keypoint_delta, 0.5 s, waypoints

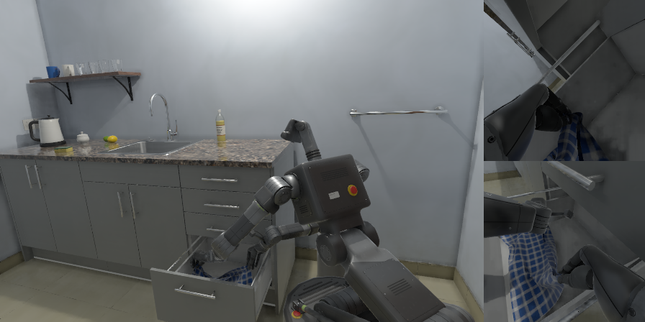R -17 878 1283, -38 84 -38, -41 22 89, 0, tips 14 41 126, 17 53 126, 4 49 126, -12 47 122, -28 50 110. L -314 960 1444, -42 88 21, 71 46 -53, 0, tips 14 -37 126, 20 -51 126, 3 -51 126, -12 -47 122, -28 -49 109. Camera 1250, -1 24 97, 100 6 0

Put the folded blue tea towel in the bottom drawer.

R505501502493497499490498507t504528489i501482493m500493497r500500500l500500500 L509530527499499503498499501t504472488i499515494m501507496r500500500l500499500
